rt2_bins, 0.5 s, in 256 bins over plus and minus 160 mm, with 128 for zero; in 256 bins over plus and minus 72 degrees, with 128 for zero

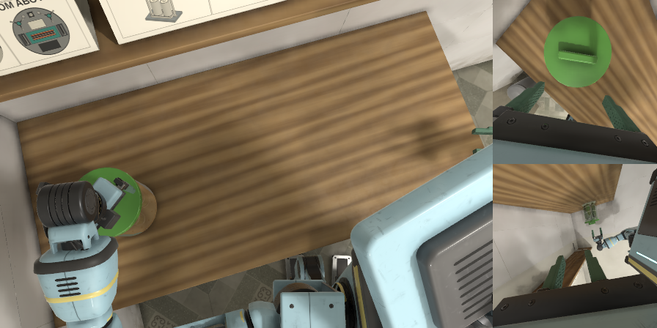R 400 -188 267, 7 99 -14, -100 7 0, 38. L 240 639 298, 1 1 -100, 81 -58 0, 110. Base. Camera 184 353 1118, 19 0 -98, 0 -100 0

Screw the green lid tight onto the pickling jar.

0 128 128 128 128 128 128 168 97 72 125 128 128 128 0 128 128 128
